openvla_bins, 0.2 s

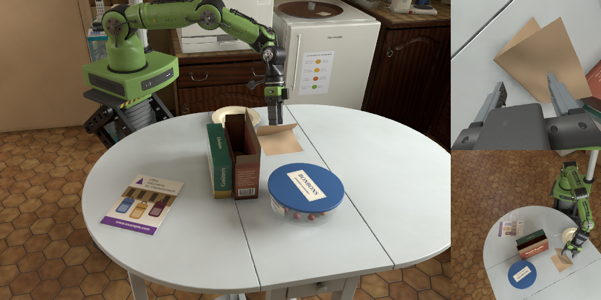R 174 -94 1256, 6 98 20, -36 21 -91, 70. Camera 690, 0 -82 -57

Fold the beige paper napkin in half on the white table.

129 130 124 129 181 137 198
